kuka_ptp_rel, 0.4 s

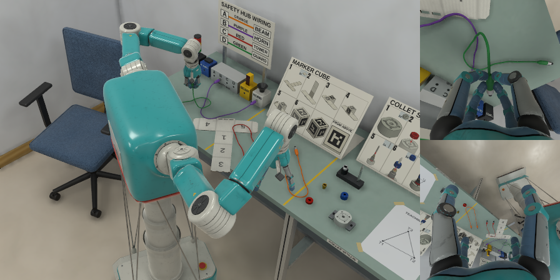R joints 91 116 -54 114 130 -109 -83, 264 -439 415, 5 13 -99, -42 90 10, 126, tips 0 -73 123, 72 0 123, 0 72 123, -72 0 123. L joints 17 89 -19 131 81 -91 71, 317 430 135, 5 12 -99, -90 -42 -9, 14, tips 0 13 122, 12 0 122, 0 -15 123, -16 0 123. Torso joints 502. Base. Camera -242 -1235 1403, 27 68 -68, 93 -36 0

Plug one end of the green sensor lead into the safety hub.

L: PTP_REL {A1 10.82, A2 -11.82, A3 -10.18, A4 -11.86, A5 -8.75, A6 0.12, A7 -34.29}
L: GRIP(0.0)
L: SET_index({index_x -0.9, index_y 0.0, index_z 0.3})
